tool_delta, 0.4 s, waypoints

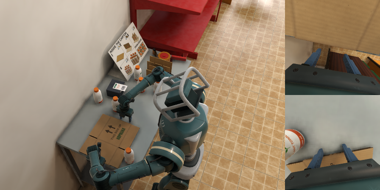R -139 1551 1034, 0 100 0, 91 0 -42, 61. L -303 1569 684, 0 100 0, 91 0 -42, 71. Base. Camera 2432, -1 78 63, 100 1 0

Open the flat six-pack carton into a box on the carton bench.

R500500504 L501500500 B499500500
